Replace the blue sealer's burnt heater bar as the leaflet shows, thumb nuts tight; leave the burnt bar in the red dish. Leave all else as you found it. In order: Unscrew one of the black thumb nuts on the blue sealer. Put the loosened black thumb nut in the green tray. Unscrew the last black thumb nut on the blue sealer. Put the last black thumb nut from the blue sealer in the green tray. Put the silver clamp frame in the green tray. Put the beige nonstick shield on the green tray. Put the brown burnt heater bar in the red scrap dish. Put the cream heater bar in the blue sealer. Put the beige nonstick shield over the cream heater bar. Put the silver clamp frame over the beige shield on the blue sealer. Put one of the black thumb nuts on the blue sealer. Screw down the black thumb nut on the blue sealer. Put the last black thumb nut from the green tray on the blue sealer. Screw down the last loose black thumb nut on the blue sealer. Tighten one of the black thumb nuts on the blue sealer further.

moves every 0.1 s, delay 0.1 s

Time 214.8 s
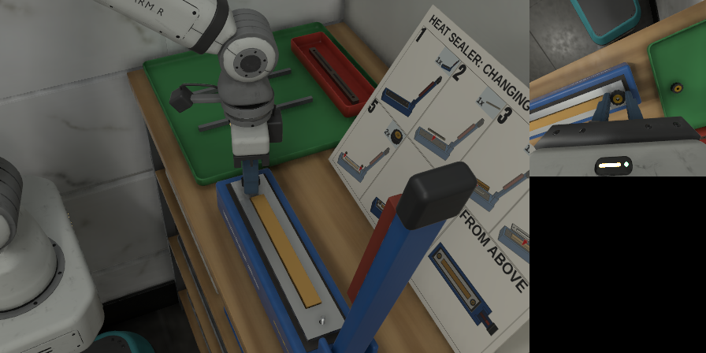C545 R489659409501600499507501600027e413552398

R501500500500563500500
R501500500500563500500
R501500500500563500500
R501500500500563500500
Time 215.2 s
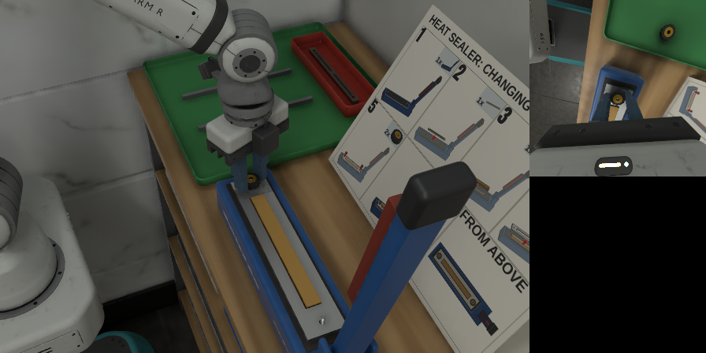C545 R488659411499600499582501557027e413552398

R500500500500563501500
R500500500500563501500
R500500500500563500500
R500500500500563500500
